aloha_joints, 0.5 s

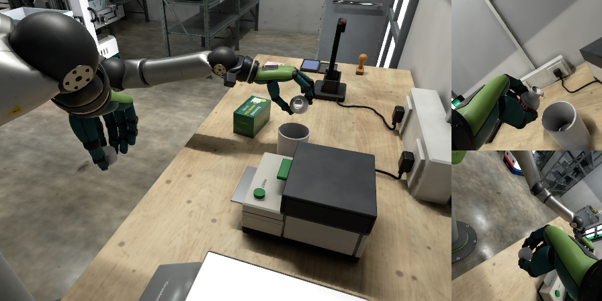R joints 89 12 -78 77 117 -80 -55, 488 91 208, 0 0 -100, -50 87 0, 22, tips 16 29 124, 21 65 126, 4 65 125, -12 60 121, -27 62 109. L joints 36 46 -15 73 32 -32 19, 733 522 123, 58 7 -81, -79 -20 -58, 36, tips 19 -22 124, 21 -72 125, 4 -73 125, -13 -70 121, -28 -67 110. Camera 804 -209 502, -28 75 -59, 94 34 -1
[0.632, 0.802, -0.255, 1.275, 0.561, -0.566, 0.330, 0.38, 0.019, -0.022, 0.124, 0.021, -0.072, 0.125, 0.004, -0.073, 0.125, -0.013, -0.070, 0.121, -0.028, -0.067, 0.110, 1.561, 0.201, -1.367, 1.335, 2.042, -1.390, -0.964, 0.22, 0.016, 0.029, 0.124, 0.021, 0.065, 0.126, 0.004, 0.065, 0.125, -0.012, 0.060, 0.121, -0.027, 0.062, 0.109]

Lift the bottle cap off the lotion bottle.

[0.664, 0.818, -0.232, 1.227, 0.812, -0.606, 0.337, 0.23, 0.021, -0.069, 0.103, 0.020, -0.045, 0.116, 0.004, -0.057, 0.120, -0.012, -0.065, 0.120, -0.028, -0.067, 0.110, 1.561, 0.201, -1.367, 1.336, 2.042, -1.390, -0.964, 0.07, 0.019, 0.057, 0.113, 0.020, 0.044, 0.118, 0.005, 0.057, 0.122, -0.013, 0.060, 0.121, -0.027, 0.062, 0.109]
